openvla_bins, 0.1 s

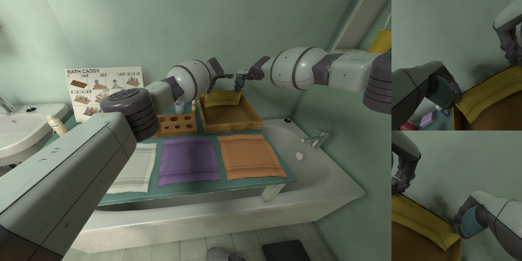R 275 -274 915, -3 53 85, -11 -84 53, 0, tips 22 46 154, 29 64 155, 7 61 154. L 80 -261 898, -3 53 85, 11 85 -52, 0, tips 21 -46 153, 28 -65 155, 6 -64 154. Base. Head -6 41. Camera 525, 0 -75 -66

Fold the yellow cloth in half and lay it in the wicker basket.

128 132 126 130 128 128 0 128 128 128 128 128 128 128 128 128 128 133 124 132 127 128 0 128 128 128 128 128 128 128 128 128 128 128 128 128 128
